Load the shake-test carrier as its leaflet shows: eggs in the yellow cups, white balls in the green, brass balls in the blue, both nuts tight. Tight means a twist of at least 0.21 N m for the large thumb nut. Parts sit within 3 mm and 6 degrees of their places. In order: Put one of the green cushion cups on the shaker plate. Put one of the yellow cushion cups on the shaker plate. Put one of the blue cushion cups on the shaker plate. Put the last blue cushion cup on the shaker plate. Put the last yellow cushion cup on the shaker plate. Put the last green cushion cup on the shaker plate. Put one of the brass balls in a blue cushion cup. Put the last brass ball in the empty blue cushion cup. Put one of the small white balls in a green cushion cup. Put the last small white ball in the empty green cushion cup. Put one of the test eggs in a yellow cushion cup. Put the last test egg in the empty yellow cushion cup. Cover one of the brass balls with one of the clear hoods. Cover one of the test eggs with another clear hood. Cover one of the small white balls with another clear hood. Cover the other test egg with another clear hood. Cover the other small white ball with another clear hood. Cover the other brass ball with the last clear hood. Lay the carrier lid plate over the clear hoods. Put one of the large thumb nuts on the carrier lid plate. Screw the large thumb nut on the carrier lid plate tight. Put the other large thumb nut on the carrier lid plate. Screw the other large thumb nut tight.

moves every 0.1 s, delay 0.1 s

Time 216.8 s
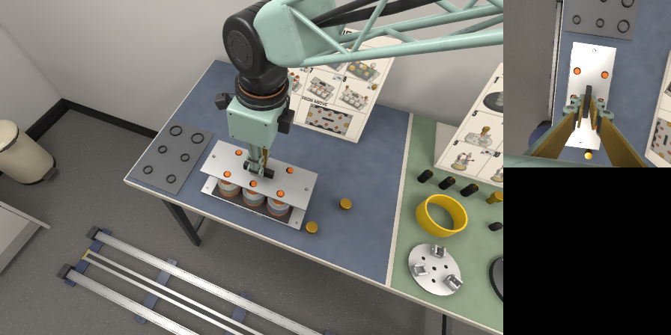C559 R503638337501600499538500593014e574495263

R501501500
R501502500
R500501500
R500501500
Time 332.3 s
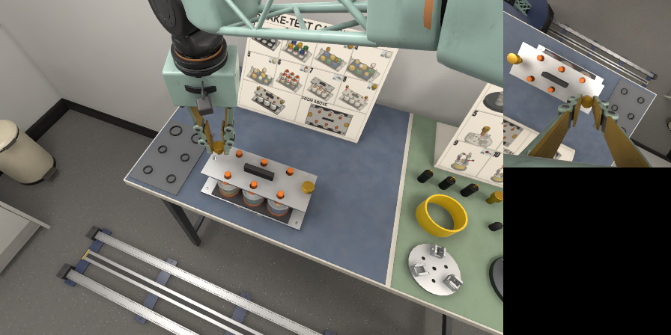C559 R476629348501600499400501500028e558514270

R491513503501496501500
R496511501501498501500
R499507500
hold
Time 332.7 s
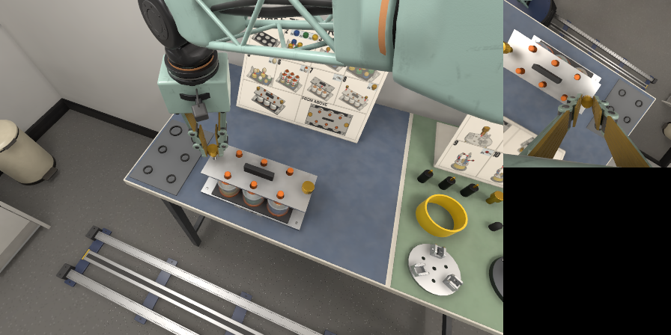C559 R473634349500600500400500496028e556517271

hold
hold
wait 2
R500501500
R501502500499499500500
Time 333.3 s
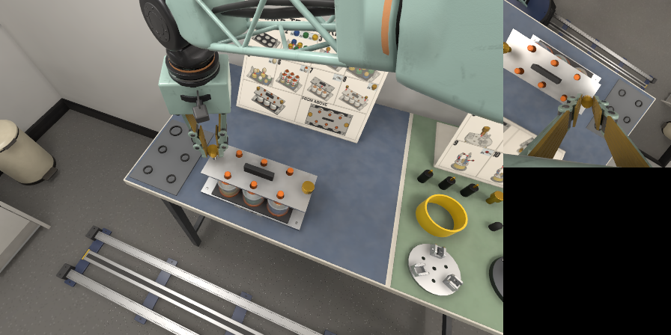C559 R474634349500600500400500496028e556517271

R500502500
R500502501
R500502500
hold
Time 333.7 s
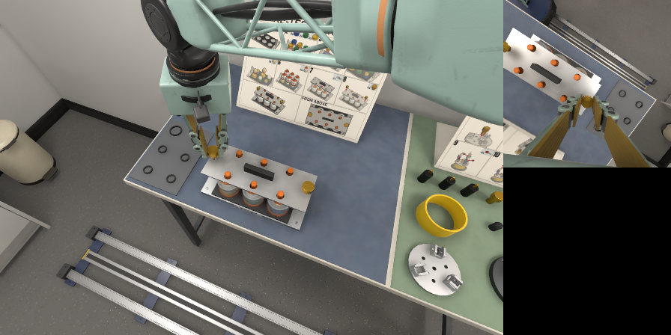C559 R474635349500600499400500495028e556518272

R500500500
R500500500
R500501500
R500502500
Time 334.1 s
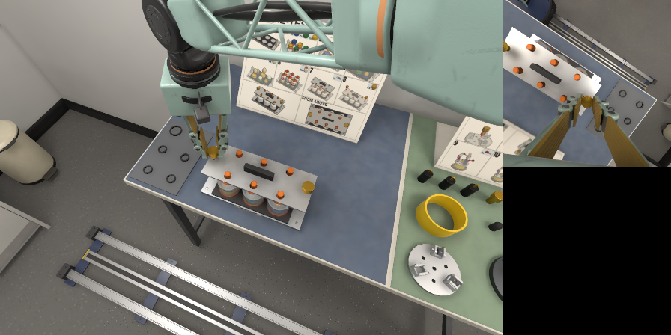C559 R474636349500600500400500495028e556518272

hold
R500501500
R500501500
hold
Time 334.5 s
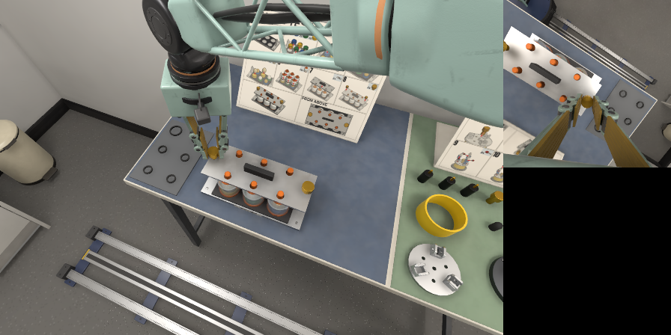C559 R474636349500600499400500495028e556518272

R500501500
hold
R500501500
hold
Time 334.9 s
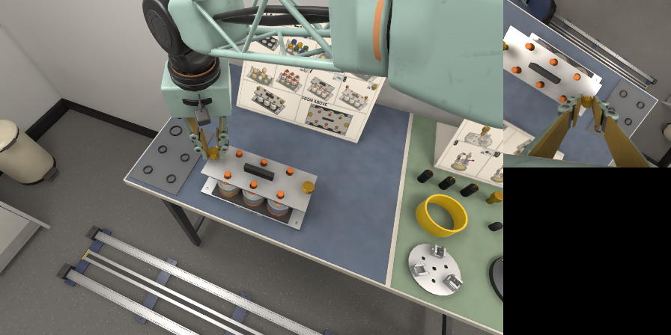C559 R474637349500600500400500495028e556518272

R500501500
R500501500
R500499500
hold
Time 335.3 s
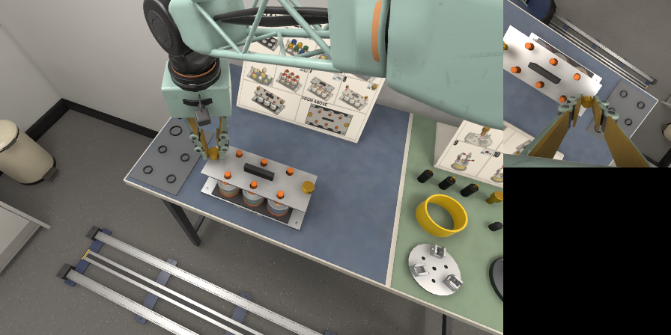C559 R474637349500600500400500495028e556518272

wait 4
R500500499500504500500
R500501499500512500500
R500502499500519500500
R500503499500525500500
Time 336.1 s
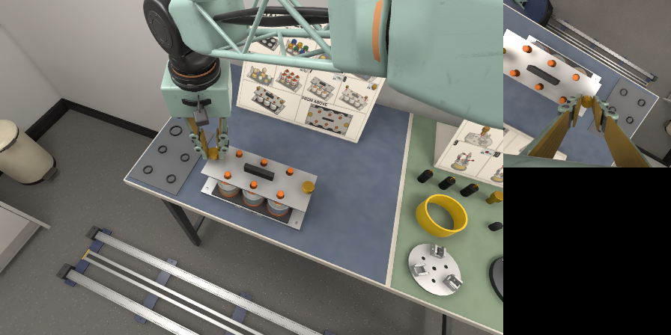C559 R474637349500600500400500507028e556518272

R500503499500527500500
R500502499500528500500
R499502499500528500500
R499502499500529500500
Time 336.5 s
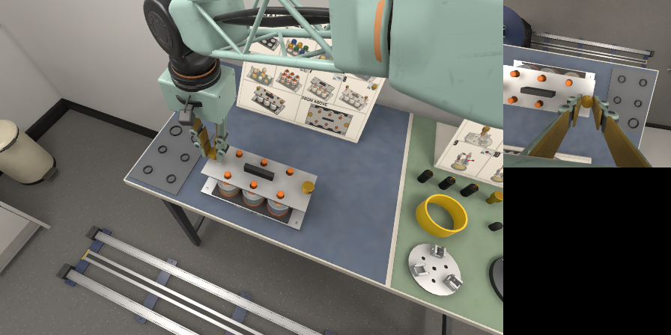C559 R474637349500600500413500550028e556518272

R499502499500529500500
R500502500499529500500
R499502500499528500500
R499502500500528500500
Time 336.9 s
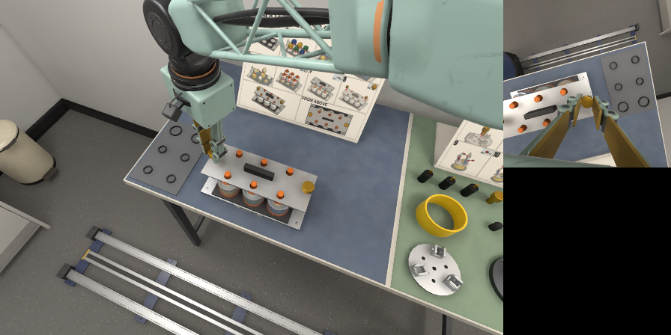C559 R474637349500600500438500578028e556518272

R499502499500529500500
R499501499500529500500
R499502500500528500500
R499502500500528500500
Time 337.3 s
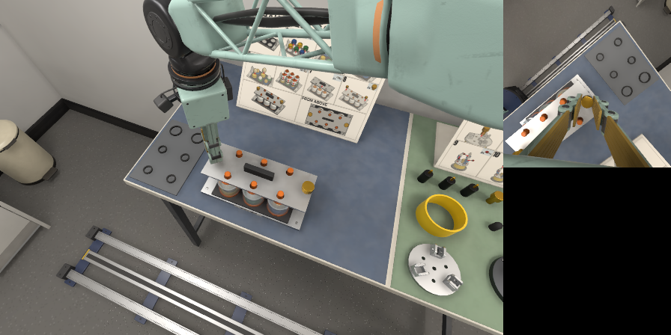C559 R474637349500600500480500598028e556518272

R499502500500528501500
R499501500500528501500
R499501500500529500500
R499502500500529500500
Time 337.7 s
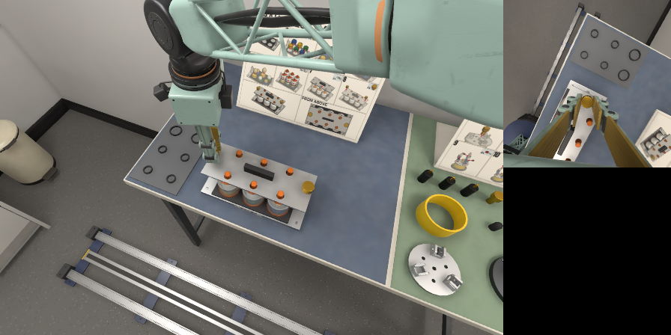C559 R474637349500600500517500599028e556518272

R499502500500528500500
R499502500500528501500
R499501500500529500500
R499501500500529500500
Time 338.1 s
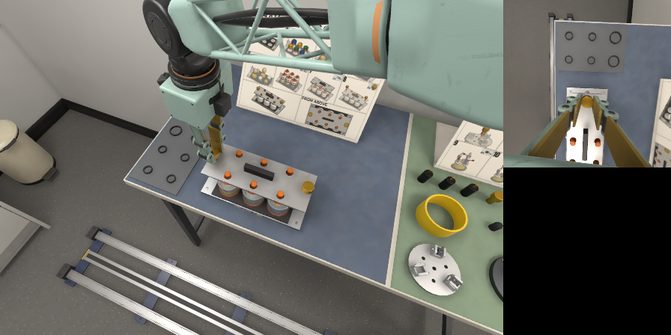C559 R474637349500600500556500583028e556518272

R499502500500528500500
R499502500500528501500
R499501500500528500500
R499501500500528500500
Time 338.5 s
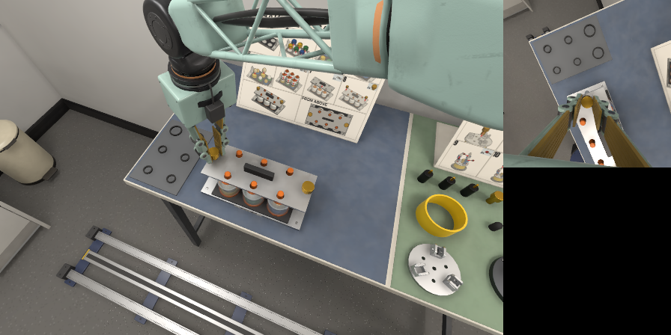C559 R474637349501600500588500548028e556518272

R499501500500528500500
R500502500500528501500
R500501500500528500500
R500501500500528500500
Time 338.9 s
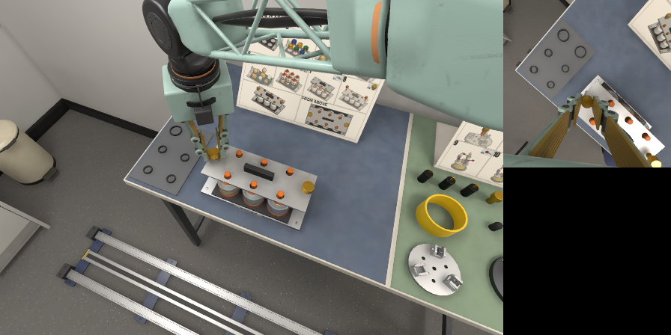C559 R474637349500600500599500513028e556518272

R499501500500528500500
R500502500500528500500
R500501500500528500500
R500501500500528500500
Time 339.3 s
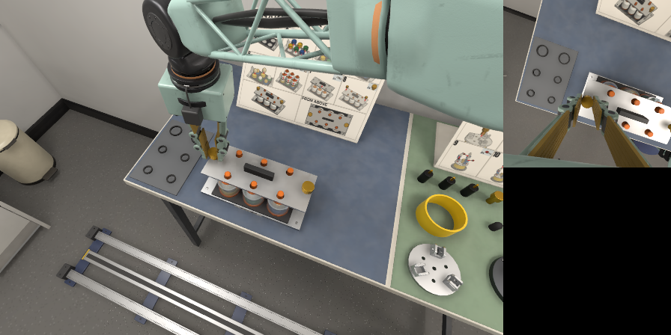C559 R474637349500600500594500466028e556518272

R500501500500528500500
R500501500500528500500
R500501500500528500500
R500502500500528500500
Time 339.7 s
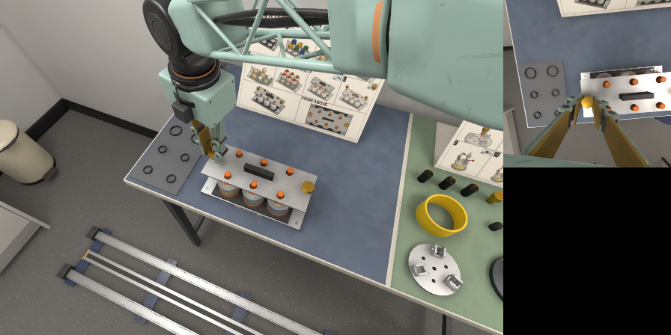C559 R474637349500600500571500430028e556518272

R500501500500528500500
R500501500500528500500
R500501500500528500500
R500501500500528500500
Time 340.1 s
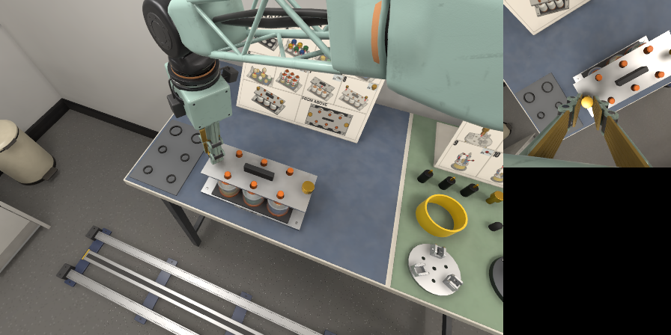C559 R474637349500600500541500409028e556518272

R500501500500528500500
R500501500500528500500
R500501500500527500500
R500501500500527500500
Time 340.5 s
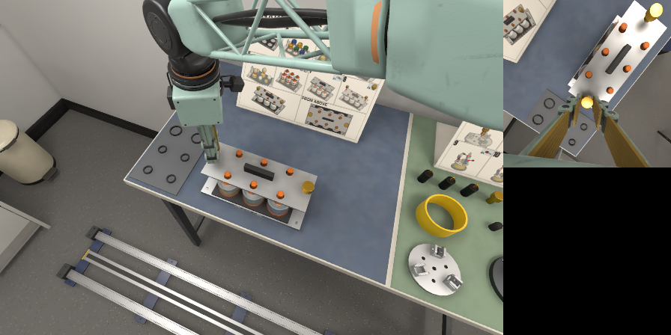C559 R474637349500600500500500400028e556518272

R500501500500524500500
R500501500500519500500
R500501500500512500500
hold
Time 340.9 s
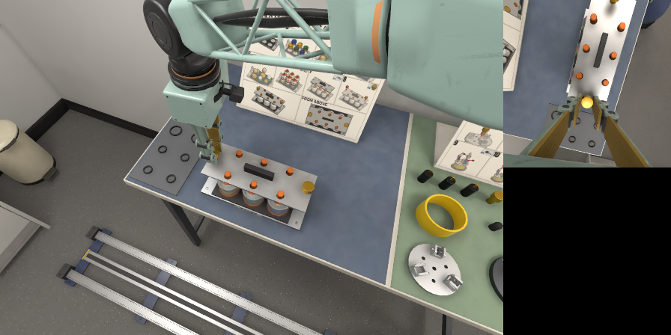C559 R474637349500600500468500405028e556518272

hold
hold
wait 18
R500500500500500500516
hold
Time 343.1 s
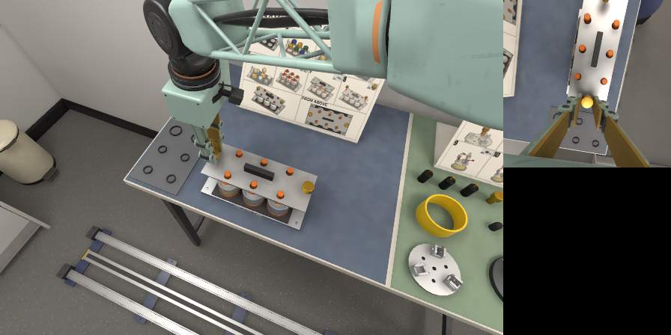C559 R474637349500600500466500406028e556518272

hold
hold
hold
hold
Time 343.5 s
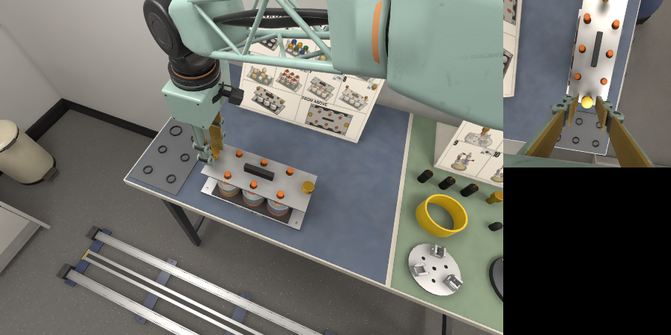C559 R474637349500600500466500406045e556518272

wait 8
R500500500500495500500
R500500500500483500500
R500500500500473500500
R500500500500470500500
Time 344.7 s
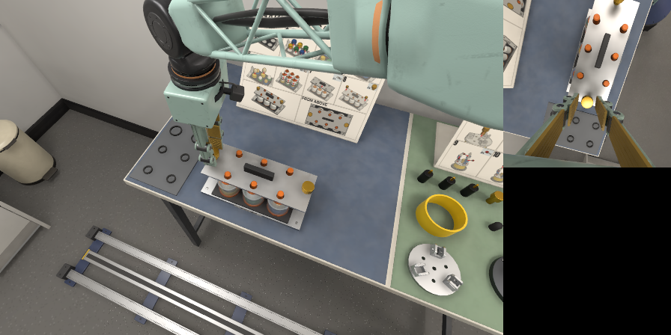C559 R474637349500600500493500400045e556518272

R500500500500469500500
R500500500500469500500
R500500500500469500500
R500500500500470500500
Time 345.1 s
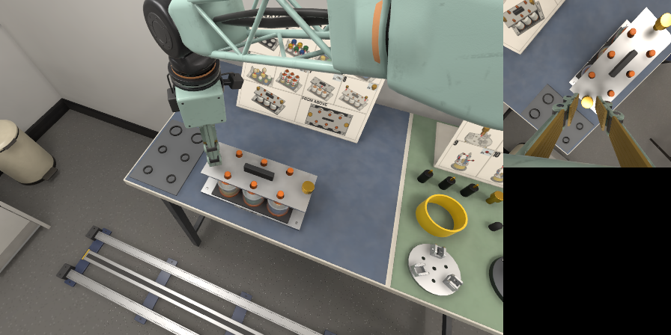C559 R474637349500600500539500408045e556518272

R500500500500470500500
R500500500500469500500
R500500500500469500500
R500500500500469500500
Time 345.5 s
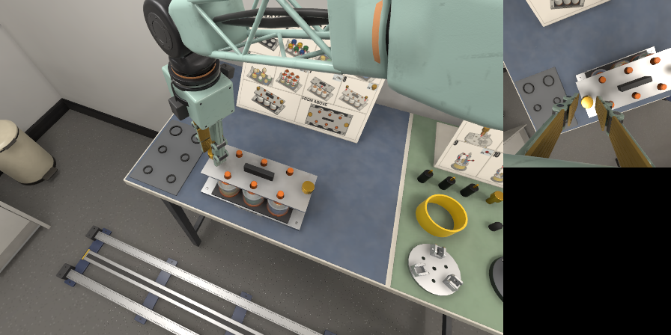C559 R474637349500600500576500435045e556518272

R500500500500469500500
R500500500500470500500
R500500500500470500500
R500500500500469500500
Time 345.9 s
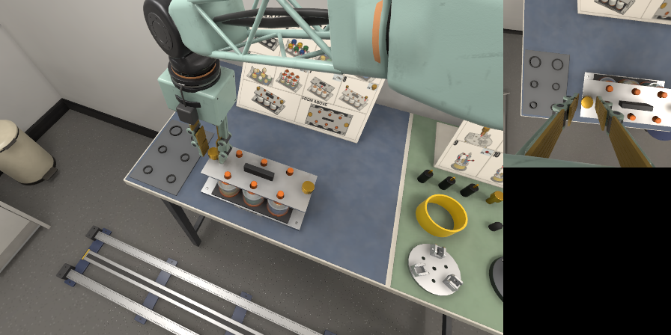C559 R474637349500600500597500476045e556518272

R500500500500469500500
R500500500500470500500
R500500500500470500500
R500500500500469500500
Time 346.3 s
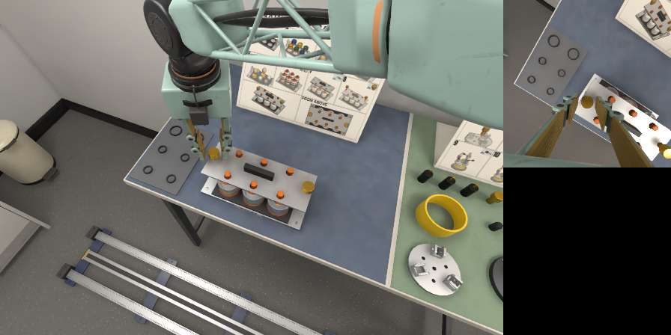C559 R474637349500600500599500516045e556518272

R500500500500469500500
R500500500500469500500
R500500500500469500500
R500500500500470500500
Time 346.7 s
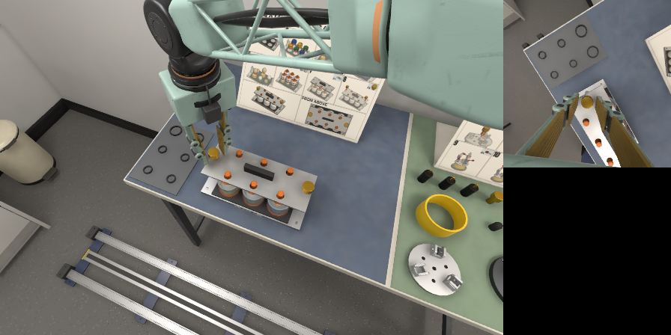C559 R474637349500600500580500559045e556518272

R499500500500470500500
R499500500500470500500
R500500500500469500500
R501500500500474500500
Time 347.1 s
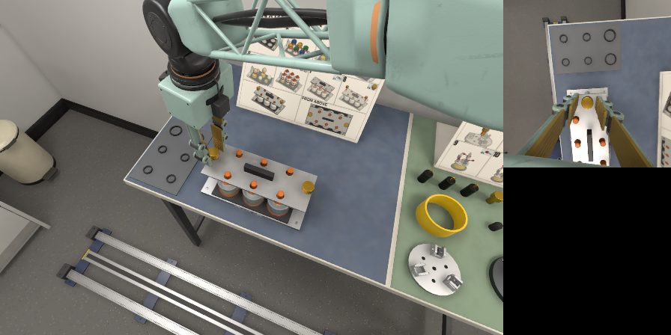C559 R474637349500600500541500591045e556518272

R500500501500486500500
hold
R500500500
hold
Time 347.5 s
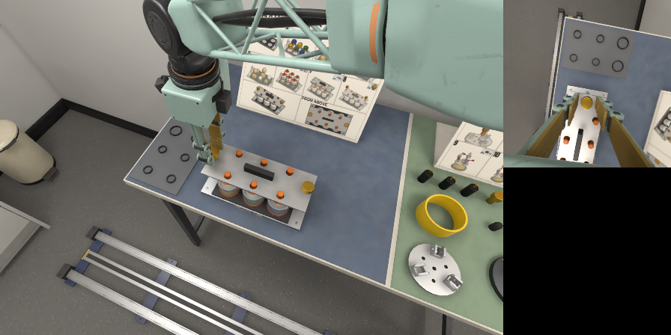C559 R474637349500600500534500594045e556519272

hold
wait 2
R500500500500500500460
R500500500500500500460
R500500500500500500460
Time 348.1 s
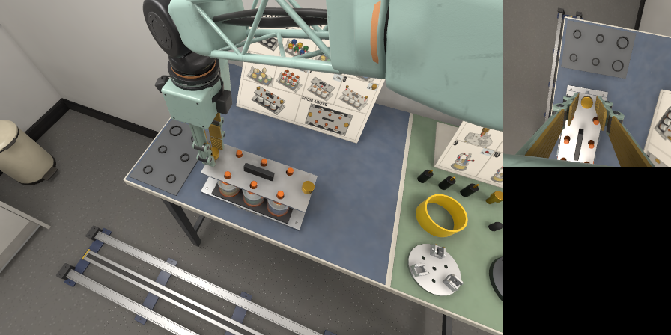C559 R474637349500600500534500594036e556518272

R500500500500500500460
R500500500500500500470
hold
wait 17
R500500500500502500500
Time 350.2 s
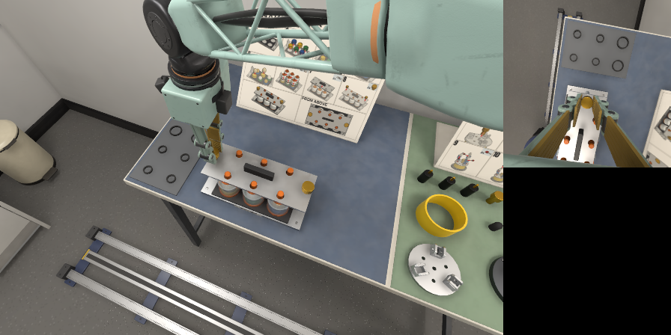C559 R474637349500600500534500594028e556518272

R500500500500508500500
R500500500500514500500
R500500500500516500500
R500500500500515500500
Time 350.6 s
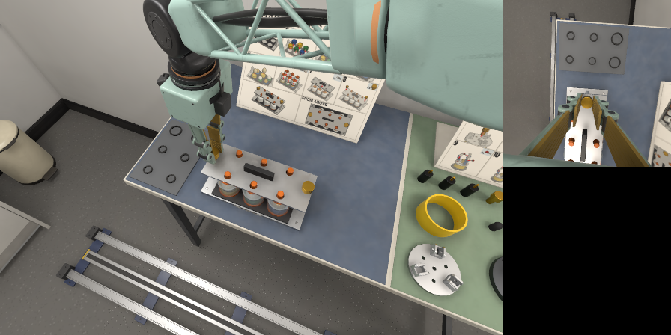C559 R474637349500600500552500585028e556518272

R500500500500515500500
R500500500500516500500
R500500500500516500500
R500500500500515500500
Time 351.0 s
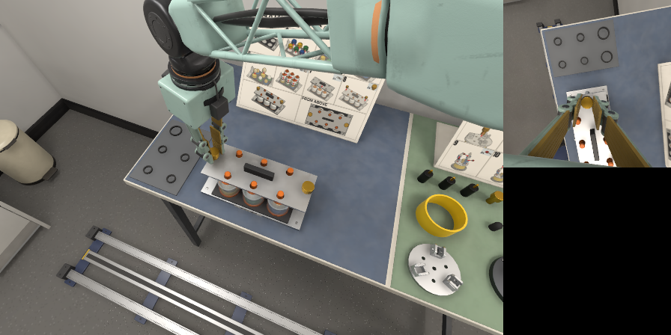C559 R474637349500600500569500573028e556518272

R500500500500515500500
R500500500500515500500
R500500500500515500500
R500500500500516500500
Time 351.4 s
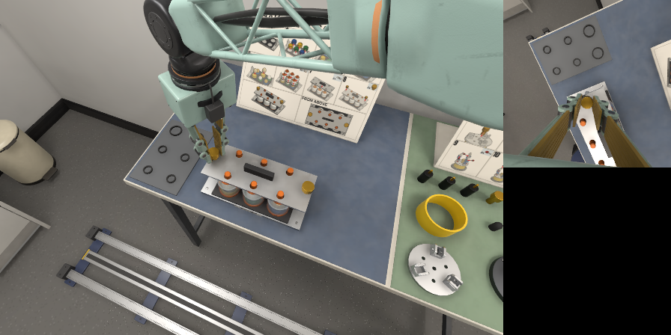C559 R474637349500600500585500553028e556518272

R500500500500516500500
R500500500500515500500
R500500500500515500500
R500500500500515500500
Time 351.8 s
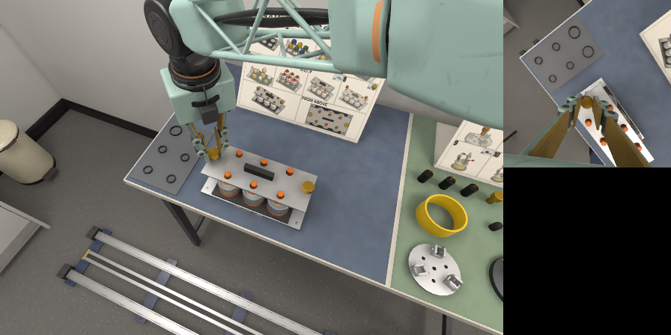C559 R474637349500600500594500535028e556518272

R500500500500515500500
R500500500500513500500
R500500500500507500500
hold
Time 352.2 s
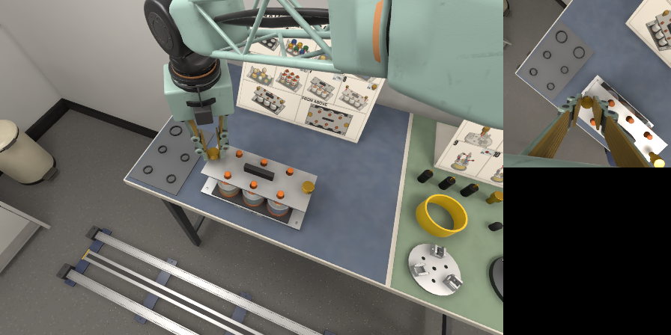C559 R474638349500600500598500518028e556518272

hold
R500500500500505500500
R500500500500518500500
R500500500500530500500
R500500499500534500500
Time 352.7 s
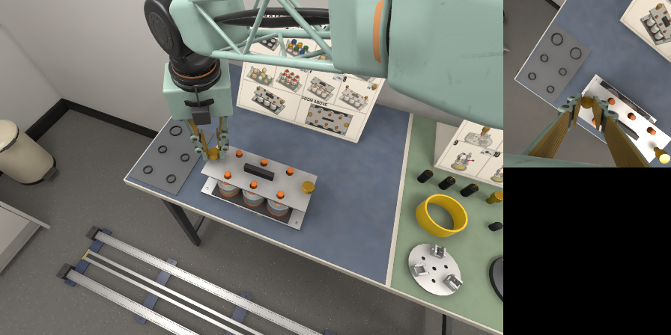C559 R474638349500600500600500493028e556518272

R500500499500534500500
R500500500500534500500
R501500500500534500500
R501500500500534500500
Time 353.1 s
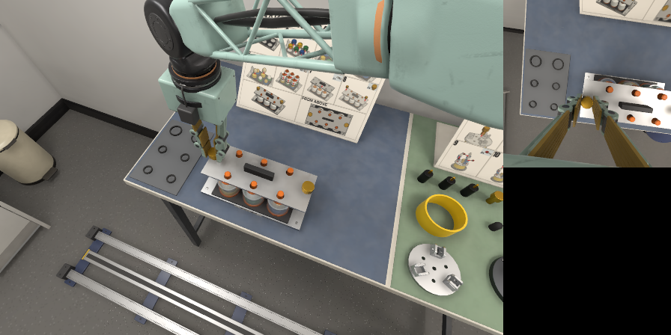C559 R474638349500600500587500450028e556518272

R500500499499534500500
R500500499499534500500
R500500500500534500500
R500500500500533500500
